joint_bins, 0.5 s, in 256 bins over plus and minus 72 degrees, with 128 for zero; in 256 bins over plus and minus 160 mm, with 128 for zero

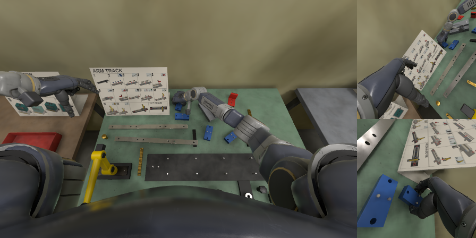R joints 11 45 -67 45 66 -36 -59, 594 -6 22, 25 -8 -97, 31 95 0, 35, tips 15 21 124, 24 71 125, 7 71 125, -10 40 61, -21 40 55. L joints 93 63 -58 116 84 -92 -12, 374 352 358, 0 0 -100, -91 42 0, 96, tips 15 12 123, 24 -105 124, 6 -106 125, -10 -40 66, -22 -39 60. Torso joints 753. Base. Head 0 62. Camera 98 2 745, 47 0 -88, 0 -100 0

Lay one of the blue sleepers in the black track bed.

132 131 124 136 125 124 136 53 128 128 128 128 128 128 128 128 128 128 129 126 127 128 126 128 128 128 128 128 128 128 255 128 128 128 128 128 128 128 128 128 128 128 128 128 128 128 129 128 128 128 128 128
